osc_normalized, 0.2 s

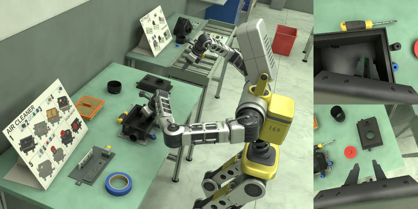R 457 -275 224, 40 -4 -92, -9 -100 1, 39. L 552 56 43, 41 -15 -90, -35 -94 -1, 11. Base. Camera 100 1364 1075, 24 -79 -56, -93 -36 11

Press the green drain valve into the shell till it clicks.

[0.000, 0.000, 0.000, 0.000, 0.000, 0.000, 0.29, 0.001, -0.005, 0.022, 0.000, 0.000, 0.000, 1.00, 0.000, 0.000, 0.000]
